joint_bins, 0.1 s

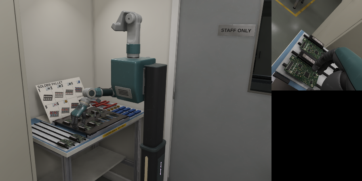R joints 44 27 -71 108 63 -62 -21, 389 95 69, 1 0 -100, 0 100 0, 35, tips 15 22 125, 23 71 125, 6 72 126, -10 41 65, -21 39 59. Torso joints 808. Base. Camera -653 1017 669, 54 -80 -26, -83 -56 2

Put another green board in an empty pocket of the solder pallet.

127 118 125 123 120 128 134 94 128 128 128 128 128 128 128 128 128 128 128 128 128 128 129 128 128 128 128
